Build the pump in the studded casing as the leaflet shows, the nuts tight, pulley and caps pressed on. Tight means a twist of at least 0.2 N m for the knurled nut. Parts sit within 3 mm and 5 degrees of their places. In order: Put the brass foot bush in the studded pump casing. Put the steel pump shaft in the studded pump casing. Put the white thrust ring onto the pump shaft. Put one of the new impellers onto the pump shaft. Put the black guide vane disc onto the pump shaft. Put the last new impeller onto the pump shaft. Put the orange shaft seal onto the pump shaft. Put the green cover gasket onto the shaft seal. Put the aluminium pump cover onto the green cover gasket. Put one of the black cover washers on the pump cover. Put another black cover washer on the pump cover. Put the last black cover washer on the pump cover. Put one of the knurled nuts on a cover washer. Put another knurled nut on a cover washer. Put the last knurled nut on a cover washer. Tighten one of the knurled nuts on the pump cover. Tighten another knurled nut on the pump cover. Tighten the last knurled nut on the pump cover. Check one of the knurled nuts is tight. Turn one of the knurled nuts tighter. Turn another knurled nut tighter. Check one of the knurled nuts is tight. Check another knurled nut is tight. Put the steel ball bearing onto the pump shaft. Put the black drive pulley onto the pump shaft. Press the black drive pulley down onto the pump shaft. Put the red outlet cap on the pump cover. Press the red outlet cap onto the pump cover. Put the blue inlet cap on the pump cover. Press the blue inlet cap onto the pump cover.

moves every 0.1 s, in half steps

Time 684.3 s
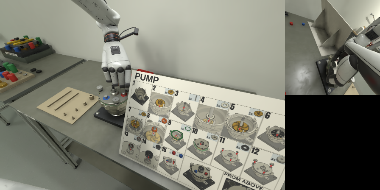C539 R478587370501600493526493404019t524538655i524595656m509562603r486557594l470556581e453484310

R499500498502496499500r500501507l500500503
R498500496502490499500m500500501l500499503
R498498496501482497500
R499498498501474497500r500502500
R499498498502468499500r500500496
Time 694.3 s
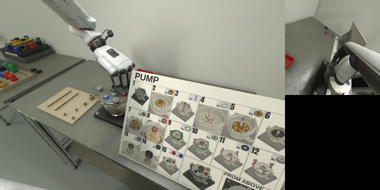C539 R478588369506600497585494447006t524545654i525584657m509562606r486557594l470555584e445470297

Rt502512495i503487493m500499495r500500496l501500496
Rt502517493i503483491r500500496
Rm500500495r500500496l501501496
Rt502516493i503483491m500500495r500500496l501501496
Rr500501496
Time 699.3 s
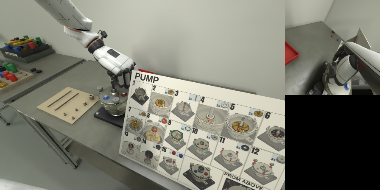C539 R479588369506600498594494468020t524538655i524595656m509562606r486557594l470555585e444467293

R501498497502474499500
R500498500502482499500
hold
R501498497500498500500
hold
hold
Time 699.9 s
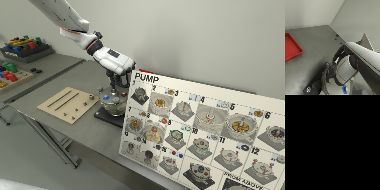C539 R479588369506600499598494479020t524538655i524595656m509562606r486557594l470555585e444464289

Rt500502500i500497500
Rt500504500i500495500
hold
Rt500503500i500495500
Rt500502500i500495500
Rt500502500i501495500
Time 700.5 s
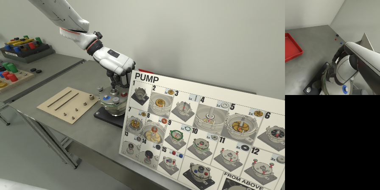C539 R479588369506600499598494479012t524542655i525589657m509562606r486557594l470555585e444464289

Rt500503500i501495500
Rt500499500i500499500
Rt501505498i501494497m500500498r500500498l500500498
Rt501511495i502488494m500499495r500500496l500500496
Rt502516493i503484491r500500496l501501496
Ri503485492m500500495r500500496l501501496
Rt502516494i503484492m500500495r500500496l501501496
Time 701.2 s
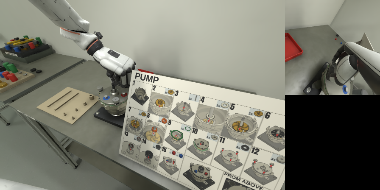C539 R479588369506600499598494479008t524544654i525585656m509561601r486557589l471556580e444464289

Ri503484493r500501496
Rm500500496r500501496l500501497
Rm500500496r500501496l500501497
hold
R501498497500502500500m500500496r500501496l500501497
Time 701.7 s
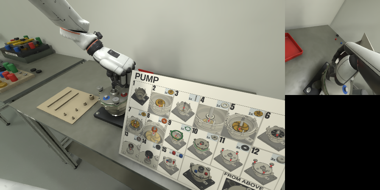C539 R479588369506600499598494479008t524545654i526585657m509561594r486558583l470558575e444464289

R501498497500508500500
R501498497500514500500m500501497r500501497
R501498497500524500500m500502498r499502498l499501499
R499498498500532500500t503515494i502485493
R499500498500534500500t502515494i502486493m500502499r499502499
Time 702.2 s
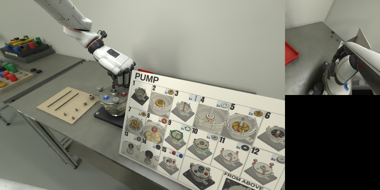C539 R479587369506600498592494462004t523548653i526582655m509563590r485560579l469559572e444467293

R501500497500532500500t503514495
R501500497500526500500r500501500
R501500497500520500500t504514494
hold
R501500497
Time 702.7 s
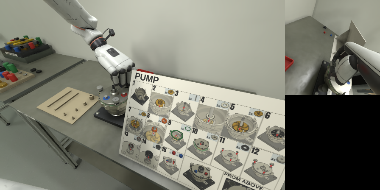C539 R479587369506600497582493444004t522548653i526582655m509564589r485561579l469559572e445471298

hold
hold
R501500497500508500500
R501500497500518500500
R501500497500526500500
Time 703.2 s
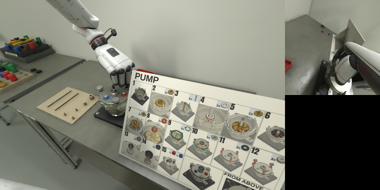C539 R478587369506600496577493437004t522548653i526582655m509564589r485561579l469559572e445472299

R501500497500532500500
R499500498500534500500
R499500498501534502500
R501500497501528502500
R500500496498520501500
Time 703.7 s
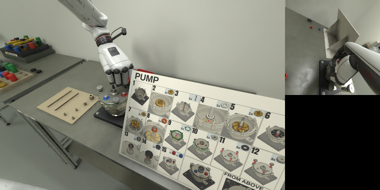C539 R478587369504600495556494418004t522548653i526582655m509564589r485561579l469559572e448477305

R498498496498510501500
hold
hold
R501500497500506500500
R501500497502514499500
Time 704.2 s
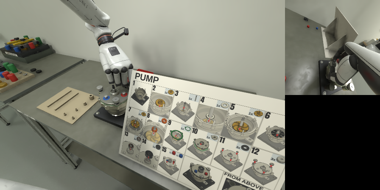C539 R478588369504600494552493415004t522548653i526581655m509564589r485561579l469559572e449479306

R501500497502522499500
R501500497500526500500
R501500497500528500500
R498500496501528502500
R498500496501524502500
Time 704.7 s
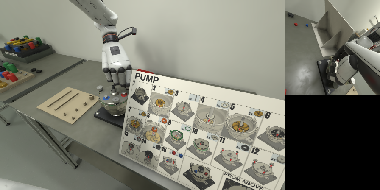C539 R478588370502600494530494405004t524547653i526581655m509564589r485561579l469559572e452482309

R496498497500518500500
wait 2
Rt503511496i502490496
Rt501504499i501497499
Rt500499500i500501500
Rt500499500
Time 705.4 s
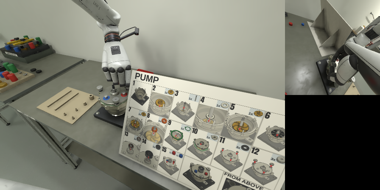C539 R478587370502600494524493403006t523546654i527582656m509564589r485561579l469559572e453484310

R496500497t500498499i499502499
Rt500498499i499502499
Rt500495500i499507500m500499502r500499502l500499502
R499498498500500500500t500489502i498513500m500499508
R499498498t500492502i498513501m500497511r501497510l501496508
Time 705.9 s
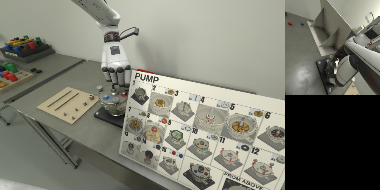C539 R478588370502600493524493403019t523538654i525593655m509563594r485560581l469558574e453484310

Rt500497501i498506501m500498511r501498508l501497508
Rt500502500m500500508r501498515l501498508
Ri500498500r500499512l500500505
Rm500501503r500501512l500500503
Rr499501507
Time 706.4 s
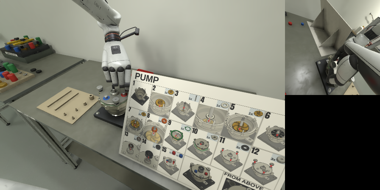C539 R478587370501600493524493403020t523538655i524596656m509562605r486557598l470555584e453484311

Rr500501505
Rt500499500r500500498
R498502496504494498500t501500500r500501496
R498502496502484499500
R496502497501476497500r500500497
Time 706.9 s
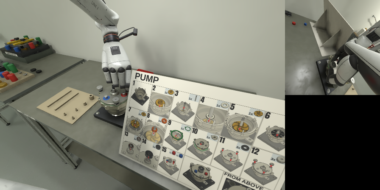C539 R478588369501600493532493405020t524538655i524596656m509562605r486558596l470555584e453483310

R499500498503470496500r500500497
R501498497502466499500r500500497
R501496497502466499500
R502496499502466499500
R501496497501466497500r500499500
